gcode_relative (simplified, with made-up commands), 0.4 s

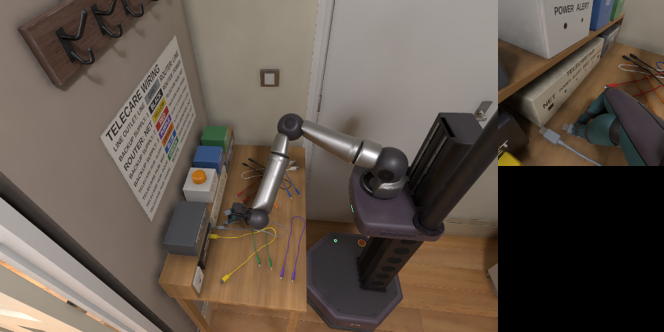R 625 74 825, 49 10 -87, 21 -98 0, 0, tips 16 43 125, 16 52 126, 6 43 65, -10 41 58, -21 40 53. Base. Camera 394 685 1845, 14 -67 -73, -99 -13 -6

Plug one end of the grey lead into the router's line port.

G91 G1 X-26.0 Y-23.3 Z-0.3 A0.0 B-0.2 C11.2 S0.0
M100 (middle) 0.1 1.0 -0.9
M100 (ring) 0.1 0.8 -0.9
M100 (little) -0.3 1.1 -0.6
